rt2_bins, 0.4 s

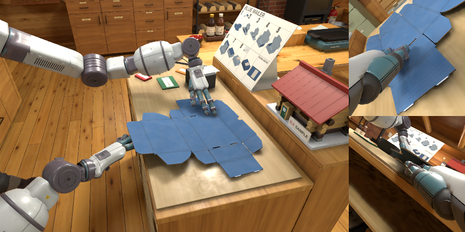R 543 -108 736, 47 24 -85, 76 37 53, 32, tips 72 128 92, 38 178 119, 6 184 133. L 902 157 775, 11 -1 -99, -5 100 -1, 36, tips 72 -128 91, 38 -178 118, 6 -190 124. Base. Camera 538 -760 1388, 21 79 -57, 96 -26 -1

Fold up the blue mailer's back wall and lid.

0 128 128 128 128 128 128 183 128 128 128 128 128 128 128 128 128 128 128 127 128 128 128 181 128 128 128 128 128 128 128 128 128 128 128 128
